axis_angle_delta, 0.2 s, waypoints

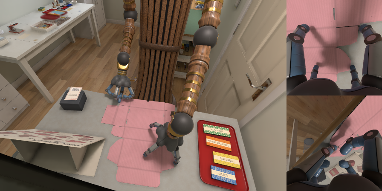R 494 -187 15, 55 0 -84, 84 -1 55, 14, tips 0 1 178, 34 0 132, 0 34 132, -34 0 132. L 732 138 35, -12 -12 -99, -70 71 0, 195, tips 0 110 179, 110 0 179, 0 -110 179, -110 0 179. Base. Camera 1044 72 751, -65 -11 -75, -21 98 3

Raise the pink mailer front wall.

right position: -1.3 0.9 -0.1; rotation: 0.40 0.90 0.17 0.2; gripper: 1.9; thumb: 0.0 -0.5 0.2; middle: 0.0 0.0 0.0; ring: 0.0 0.0 0.0
left position: 1.4 -1.2 0.0; rotation: -0.77 -0.53 -0.34 0.2; thumb: 0.0 0.0 0.0; index: 0.0 0.0 0.0; middle: 0.0 0.0 0.0; ring: 0.1 -0.1 0.0
base: 0.0 0.0 0.0
